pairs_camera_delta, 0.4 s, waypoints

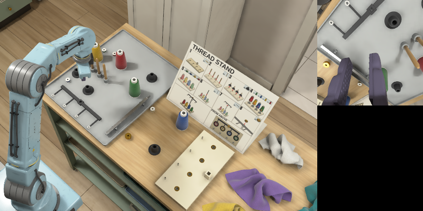R -307 -133 1549, -15 57 81, -28 -81 52, 24. Base. Camera 1464, 2 -54 -84

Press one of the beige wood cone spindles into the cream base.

position x=+68 y=-69 z=+127 rotation rx=-0.4 ry=+9.7 rz=+26.6 | base forward=+0 left=+0 turn_left=+0.0
